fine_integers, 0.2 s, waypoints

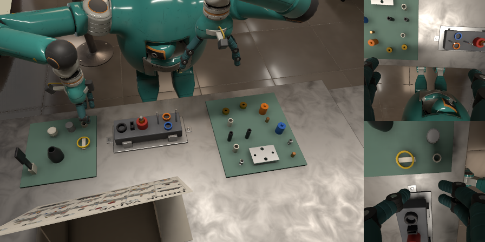R 415 -286 113, 0 0 -100, -100 0 0, 41, tips 0 -29 145, 12 28 147, -12 29 147. L 431 86 289, 0 0 -100, 0 -100 0, 126, tips 0 75 145, 12 -74 147, -12 -74 147. Base. Camera 979 -81 821, -56 9 -82, 16 99 1
41521,-28588,11316,-22230,22193,-31,4074,0,-2948,14542,1151,2821,14674,-1152,2850,14666,43091,8593,28914,31405,7,9,12610,0,7514,14544,1151,-7405,14655,-1152,-7405,14655,0,0,0

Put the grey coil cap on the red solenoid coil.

40788,-31459,10523,-22233,22215,-52,4096,0,-2964,14541,1152,2745,14682,-1152,2774,14673,43094,8597,28913,31412,7,10,12610,0,7514,14544,1151,-7405,14655,-1151,-7405,14655,-21,9,0
